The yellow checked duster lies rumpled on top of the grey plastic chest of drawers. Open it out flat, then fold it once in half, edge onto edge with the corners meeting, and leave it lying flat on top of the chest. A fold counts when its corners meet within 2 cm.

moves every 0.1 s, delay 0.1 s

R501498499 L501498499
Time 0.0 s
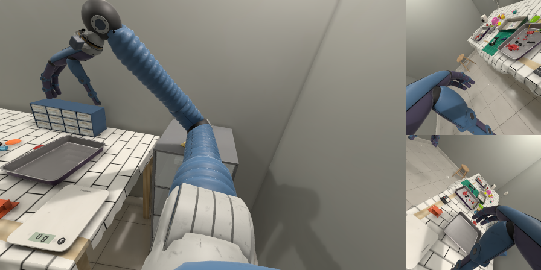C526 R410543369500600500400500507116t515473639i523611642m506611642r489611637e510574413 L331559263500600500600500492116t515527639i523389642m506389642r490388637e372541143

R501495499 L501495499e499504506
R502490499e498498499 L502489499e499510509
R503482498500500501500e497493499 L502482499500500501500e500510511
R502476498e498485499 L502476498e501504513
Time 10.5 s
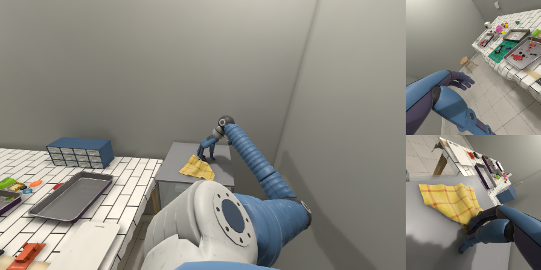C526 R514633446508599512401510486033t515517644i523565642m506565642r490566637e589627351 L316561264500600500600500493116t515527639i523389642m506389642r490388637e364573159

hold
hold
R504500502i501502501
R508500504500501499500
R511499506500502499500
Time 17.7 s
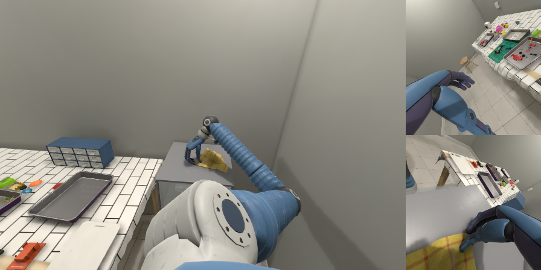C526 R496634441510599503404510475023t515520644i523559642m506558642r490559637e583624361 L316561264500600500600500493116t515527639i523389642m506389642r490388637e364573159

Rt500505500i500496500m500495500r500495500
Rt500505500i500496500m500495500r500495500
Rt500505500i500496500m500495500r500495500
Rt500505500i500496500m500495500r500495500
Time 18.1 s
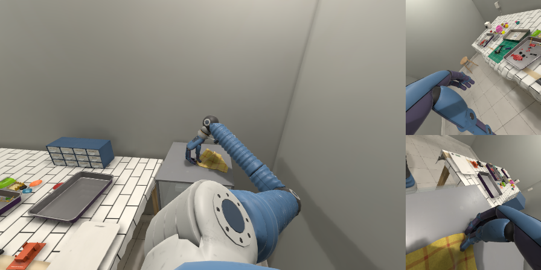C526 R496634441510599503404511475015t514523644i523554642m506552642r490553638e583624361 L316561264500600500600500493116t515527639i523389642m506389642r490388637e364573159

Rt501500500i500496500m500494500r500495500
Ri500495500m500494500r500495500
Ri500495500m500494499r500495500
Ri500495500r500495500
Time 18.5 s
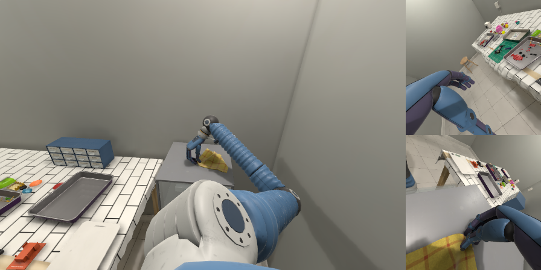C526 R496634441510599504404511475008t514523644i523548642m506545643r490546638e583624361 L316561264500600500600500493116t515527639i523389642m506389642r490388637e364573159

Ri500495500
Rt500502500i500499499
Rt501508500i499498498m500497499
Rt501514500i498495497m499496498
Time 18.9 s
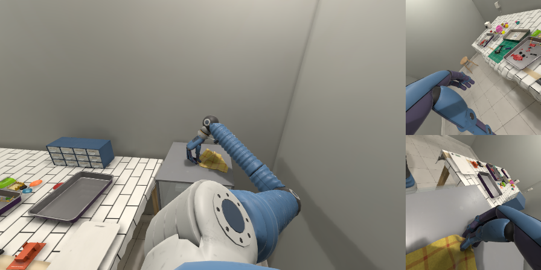C526 R496634441510599504404511475005t514523644i523544642m506543642r490541638e583624361 L316561264500600500600500493116t515527639i523389642m506389642r490388637e364573159

Rt501516500m499495497
hold
R500499499
R500493499499500501500m500495498
R500485499499500502500
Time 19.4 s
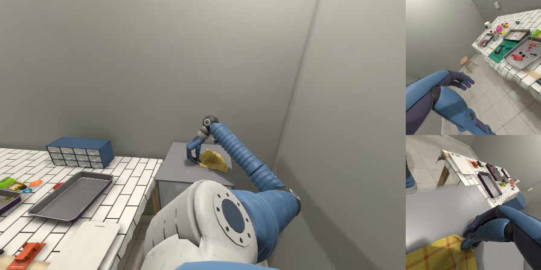C526 R496634441510599503404511475003t514525644i522543641m506542642r490541638e583624361 L316561264500600500600500493116t515527639i523389642m506389642r490388637e364573159

R501475499500501503500
R501467498500501503500i499494497
R502462498499501504500
R503459500499502504500
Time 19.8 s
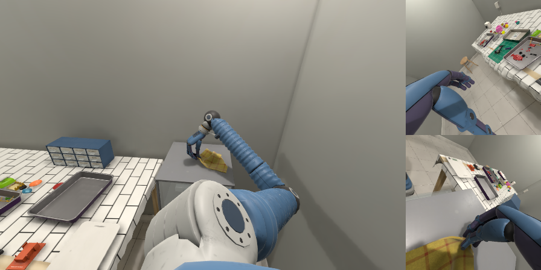C526 R496625440507600503403507476003t514525645i522543642m506542643r490541638e583622362 L316561264500600500600500493116t515527639i523389642m506389642r490388637e364573158

R506457501499502504500
R508456502499502504500
R510457502499502504500
R511459503499501504500
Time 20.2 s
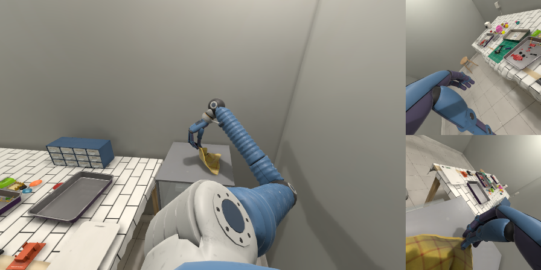C526 R497608441501600501402501478002t514525645i523543641m506543643r490541638e581619367 L316561264500600500600500493116t515527639i523389642m506389642r490388637e364573158

R512463503499501504500e498488510
R511467503499501504500e499488509
R509473503499501503500
R508479502
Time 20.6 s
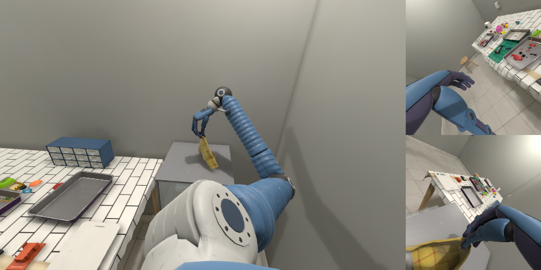C526 R501593442494600500402494480002t514525645i523543641m506543643r490541638e580614371 L316561264500600500600500493116t515527639i523389642m506389642r490388637e364573158

R505488500500501501500
hold
R501498499500500500500
hold
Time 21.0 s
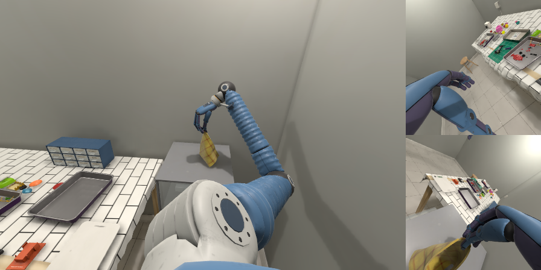C526 R503587443492600499402492481002t514526645i523543641m506543643r490541638e580612372 L316561264500600500600500493116t515527639i523389642m506389642r490388637e364573158

hold
hold
R497501497500500499500
R492504496
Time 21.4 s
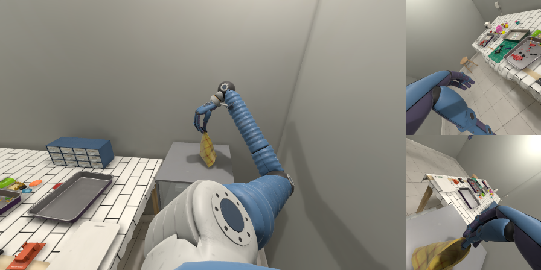C526 R503587443493600499402493481002t514526645i523543641m506543643r490541638e580612372 L316561264500600500600500493116t515527639i523389642m506389642r490388637e364573158

R488507495501499498500
R486508494501499498500
R484510492501499498500
R482512492501499497500
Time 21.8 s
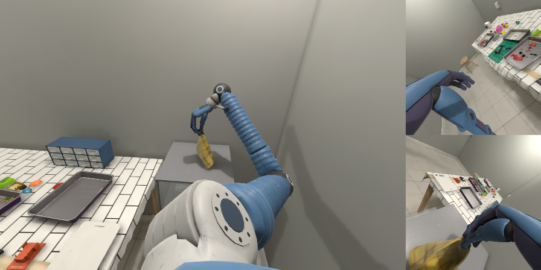C526 R498591442495600500402496480002t514526645i523543641m506543643r490541638e579613373 L316561264500600500600500493116t515527639i523389642m506389642r490388637e364573158

R480514491501498497500
R479515491501498497500
R479517491501498497500
R478518491501499497500
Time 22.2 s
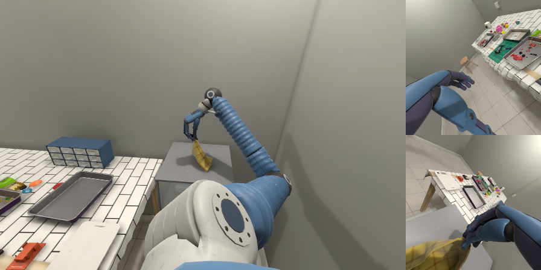C526 R490598439500600501403500478002t514525645i523543641m506543643r490541638e578614373 L316561264500600500600500493116t515527639i523389642m506389642r490388637e364573158

R478520491501499496500
R478521491501498496500
R479521491501498497500
R479521491501498497500e497499503
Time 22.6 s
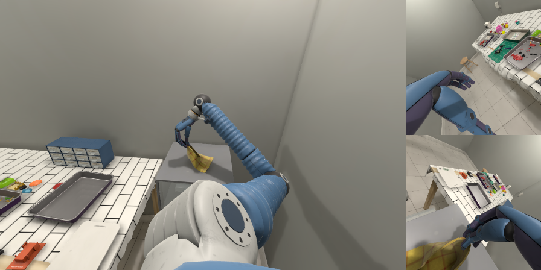C526 R480607435506600502403507475002t514525645i523543641m506543643r490541638e576614374 L317561264500600500600500493116t515527639i523389642m506389642r490388637e364573158

R480521491501498497500
R481521491501498496500
R481520491502499497500
R481519492502499497500
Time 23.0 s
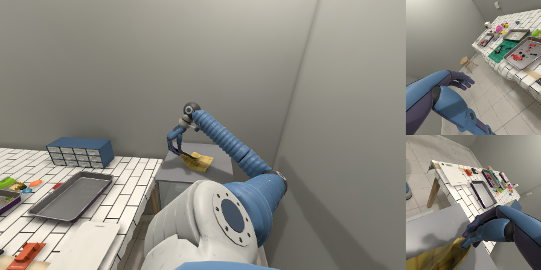C526 R471617432512599504405512473002t514525645i523543641m506542643r490541638e575614375 L317561264500600500600500493116t515527639i523389642m506389642r490388637e364573158

R483517492501498497500
R485516493501498497500
R487514494501499498500
R488512495501499498500
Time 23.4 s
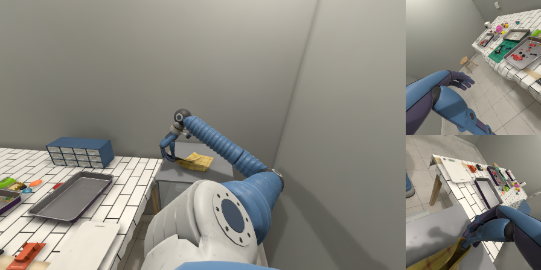C526 R464625429517598506406518471002t514525645i523543641m506542643r490541638e573614378 L317561264500600500600500493116t515527639i523389642m506389642r490388637e364573158

R490509495
R493506496
R497502497500500500500
R499500498
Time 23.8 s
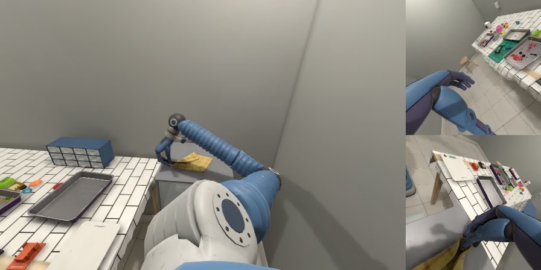C526 R460630428519598507407520470002t514525645i523543641m506542643r490541638e571613379 L317561264500600500600500493116t515527639i523389642m506389642r490388637e364573158

hold
hold
R501499499r500501500
R501500499t501512500i499498499m500498498r500503500
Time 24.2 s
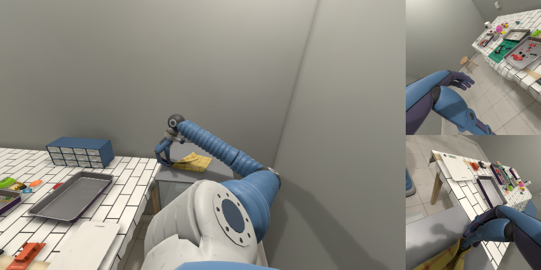C526 R459631428519598507407520470002t514525645i523543641m506542643r490541638e571613379 L317561264500600500600500493116t515527639i523389642m506389642r490388637e364573158

R500499499t501506500i500507500m500507499r500509500
R498497498t501499500i501515501m500517500r500511500
R498493498501504500500t500493499i500518500m500518499r500514500
R499489498501509501500t500491500i499514501m500514500r500510499
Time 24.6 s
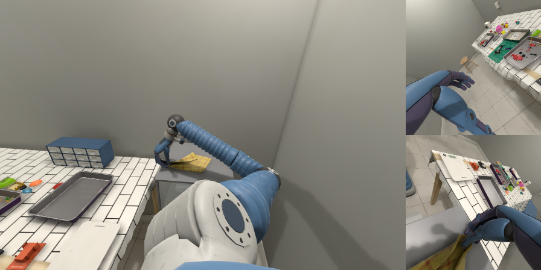C526 R458631427519598507407520471012t515527645i524554642m506555642r490552637e570614379 L317561264500600500600500493116t515527639i523389642m506389642r490388637e364573158

R500486499501512502500t500495500i499506500m500505500r500509500e502500498
R501485499501513502500
R503484500501514502500i500499500m500499500
R505484501501515503500r500501500
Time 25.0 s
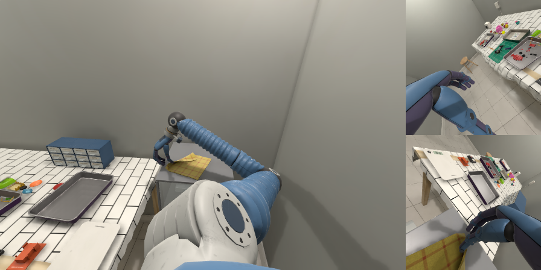C526 R458626427518598504402518488028t515520644i523563642m506563642r490562637e571614379 L317561264500600500600500493116t515527639i523389642m506389642r490388637e364573158

R507483502501516503500
R510483503501517503500t500502500i500498500m500498500r500498500
R513485503501518503500t500505500i500495500m500495500r500495500
R515487504501519503500t500505500i500495500m500495500
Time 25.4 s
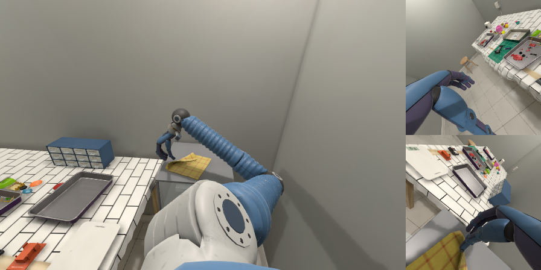C526 R461620429514599502402514512026t515521644i523562642m506562642r490562637e573616376 L317561264500600500600500493116t515527639i523389642m506389642r490388637e364573158

R517489505502519502500t500505500i500495500m500495500r500495500
R518490506502519502500t500504500i500495500m500495500r500495500
R518491506502519503500t500504500i500495500m500496500e509505489
R519493507501520503500t499500500i500499500m500499500
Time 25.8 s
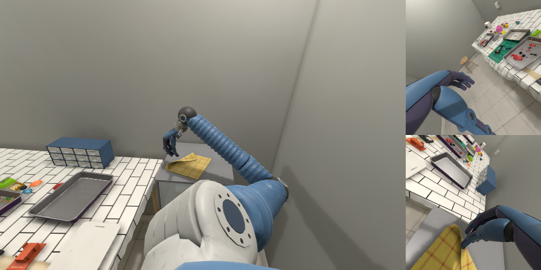C526 R468616431511599500409510540013t515527644i523555642m506555642r490555637e576619371 L317561264500600500600500493116t515527639i523389642m506389642r490388637e364573158

R519495506501519503500t500504500i500498499m500499500
R519496506502519503500t500500499i500499500
R519498506502518502500t501500500i500499500
R518499506501518502500t500505500i500497499m500498499
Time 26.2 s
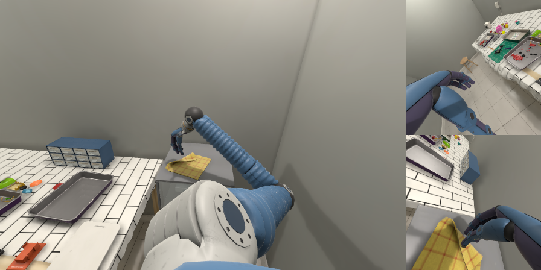C526 R475615434506600499424505564009t515529644i523553642m506553642r490554637e579622366 L317561264500600500600500493116t515527639i523389642m506389642r490388637e364573159

R517499505501517502500t500501500i501500500m500499500
R516499504501516502500
R515500504501515502500
R514501504501513502500
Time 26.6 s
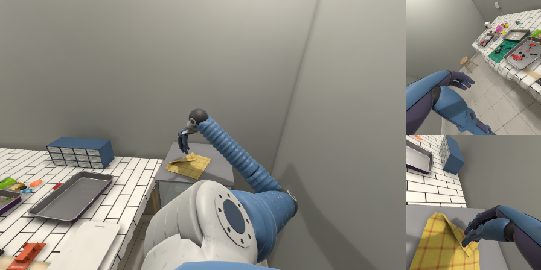C526 R482615437502600499442502581007t515531644i523552642m506552642r490554637e581626361 L316561264500600500600500493116t515527639i523389642m506389642r490388637e364573159

R512501503501512502500
R510500503501510501500
R507499501501506501500
hold
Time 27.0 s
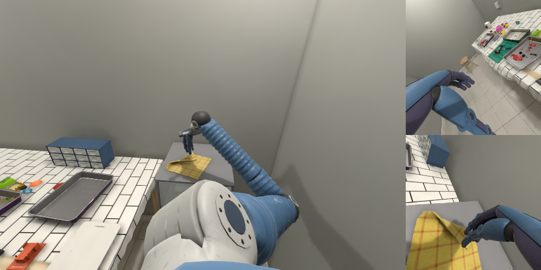C526 R486616439500600500455500590007t515530644i524552642m506552642r490554637e582629358 L316561264500600500600500493116t515527639i523389642m506389642r490388637e364573159

R501498499
hold
R501499499
R503503496499500500500
R505508493498499501500e505503492
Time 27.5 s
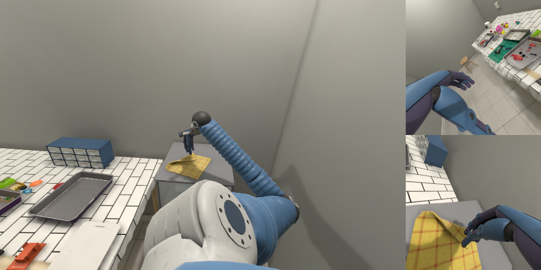C526 R486617439499600500456499590007t515530644i524552642m506552642r490554637e582629357 L316561264500600500600500493116t515527639i523389642m506389642r490388637e364573159

R507513491497499501500
R508517491496499502500
R506519493496499502500
R504520495496499502500
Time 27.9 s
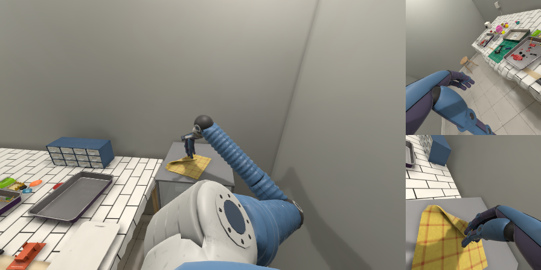C526 R488622436498600496455503589007t515530644i524552642m506552642r490554637e584631353 L317561264500600500600500493116t515527639i523389642m506389642r490388637e364573159

R503519498497499502500
R501516501497498502500
R497511505498496501500
R493505509500495501500
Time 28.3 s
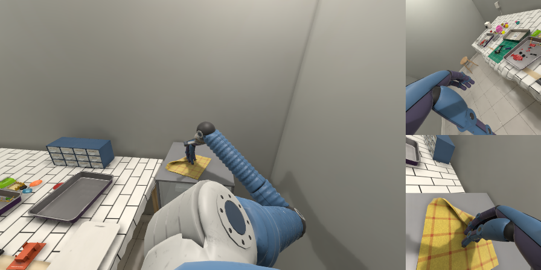C526 R489631435495599491453506588007t515530644i524552642m506552642r490554637e584635348 L316561264500600500600500493116t515527639i523389642m506389642r490388637e364573159

R490501513501493501500
R489499515501492501500
R487497516501491501500
R486496516502491501500
